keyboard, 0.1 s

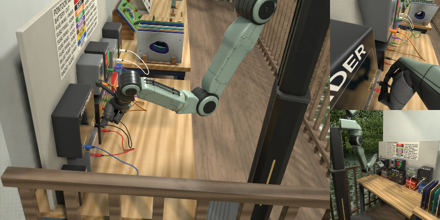R -201 777 1061, -45 85 -28, 6 34 94, 0, tips 24 41 128, 25 68 131, 8 54 76, -13 52 67. Base. Camera 964, 3 54 84, 100 -6 0

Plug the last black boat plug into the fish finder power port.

> a3 x1 thumb 0 1 0 index 0 -1 -1
